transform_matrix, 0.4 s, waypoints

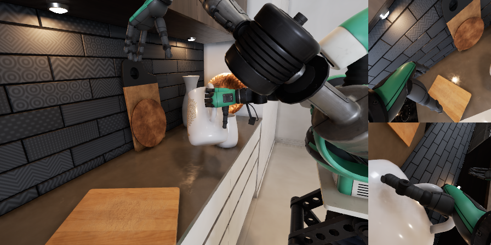R 504 -27 320, 89 -42 -17, 43 90 4, 7, tips 122 16 48, 21 40 65, 5 37 63, -9 32 69, -27 41 90. L 538 261 508, 0 0 -100, -100 0 0, 96, tips 15 12 123, 21 -106 124, 4 -106 125, -13 -107 122, -28 -104 102. Camera 174 688 467, 51 -81 -28, -85 -52 -4
right matrix: -0.132 0.428 0.894 0.504 0.112 0.902 -0.416 -0.027 -0.985 0.045 -0.167 0.320; gripper: 0.007; thumb: 0.122 0.016 0.048; index: 0.021 0.040 0.065; middle: 0.005 0.037 0.063; ring: -0.009 0.032 0.069; little: -0.027 0.041 0.090
left matrix: 0.001 -1.000 -0.003 0.538 -1.000 -0.001 -0.001 0.261 0.001 0.003 -1.000 0.508; gripper: 0.096; thumb: 0.015 0.012 0.123; index: 0.021 -0.106 0.124; middle: 0.004 -0.106 0.125; ring: -0.013 -0.107 0.122; little: -0.028 -0.104 0.102

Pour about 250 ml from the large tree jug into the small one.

right matrix: -0.168 0.611 0.773 0.509 0.249 0.785 -0.567 -0.050 -0.954 0.097 -0.285 0.347; gripper: 0.010; index: 0.021 0.039 0.063; middle: 0.004 0.044 0.065; ring: -0.009 0.033 0.062; little: -0.025 0.037 0.085
left matrix: 0.000 -1.000 -0.001 0.536 -1.000 0.000 -0.002 0.262 0.002 0.001 -1.000 0.509
